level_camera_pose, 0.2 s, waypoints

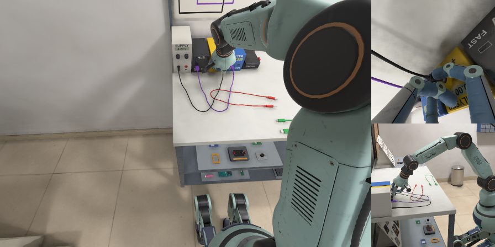R 166 426 571, 19 88 44, -10 -43 90, 16, tips 0 28 101, 10 2 130, -10 2 130. Base. Camera 451, 0 84 55, 100 0 0
R542607393519588544490457590016t500500500i500500500m500500500 B500500500

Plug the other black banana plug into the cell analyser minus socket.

R541606393518588544490457590001i485501490m515500490
